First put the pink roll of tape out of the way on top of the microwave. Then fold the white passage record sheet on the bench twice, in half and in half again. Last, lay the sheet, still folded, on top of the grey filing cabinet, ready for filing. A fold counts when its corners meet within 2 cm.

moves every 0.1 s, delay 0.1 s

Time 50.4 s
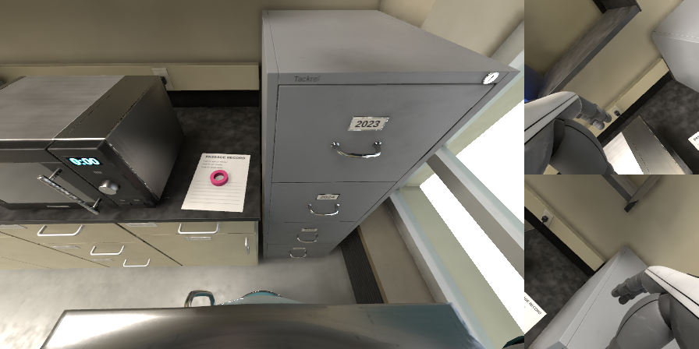C551 R504487330500600500498500600096t515488623i521606624m504606625e558477274 L409473335500600500502500400096t515512623i521394624m504394625e414479267

hold
R499500500
R497501500499500503500
R492503499497499506500
R487505497495498511500
R481506495494498515500e508502504
R477506492491498519500e510502504
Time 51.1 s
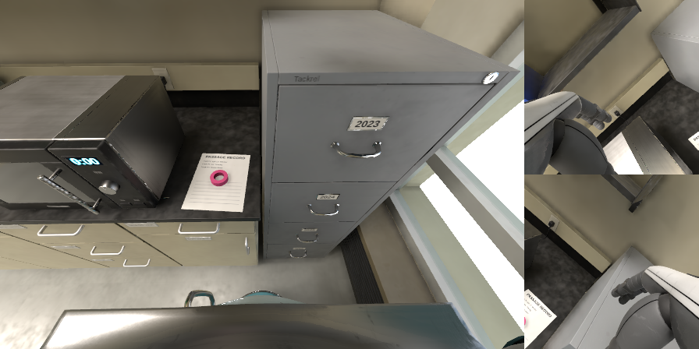C551 R500488329491600496497504600096t515488623i521606624m504606625e559478276 L409473335500600500502500400096t515512623i521394624m504394625e414479267

R472504488488498524500e512505506
R469501485484499528500e514507509
R468495482479500531500e515508510
R469487479474502534500e517509511
R471479476469503537500e519511511
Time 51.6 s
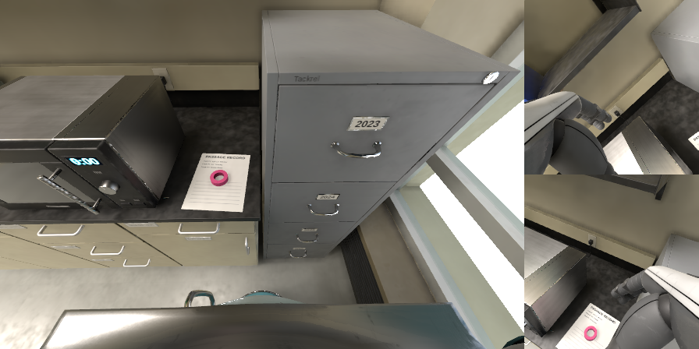C551 R481487320445577469487529595096t515488623i521606624m504606625e567481280 L409473335500600500502500400096t515512623i521394624m504394625e414479267

R476471476463505538500e521513511
R484462480457506538500e522514511
R493454486451506538500e524516511
R503449495445506536500e524518511
R513449506440506534500e524519510
